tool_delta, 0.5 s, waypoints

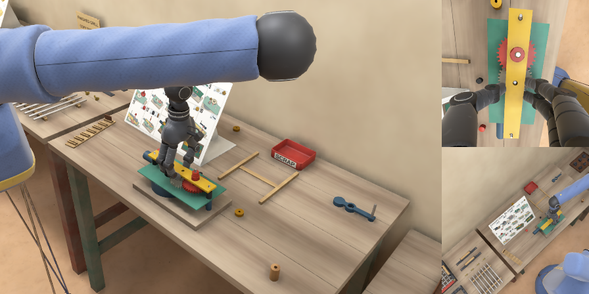R -94 782 1039, -1 100 -2, -66 -2 -75, 30, tips 0 -28 176, 15 25 178, -15 24 178. Base. Camera 889, 2 56 83, 100 -4 0

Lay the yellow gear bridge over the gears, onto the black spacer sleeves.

R500500505500500500485t500522492i500483495m500482494
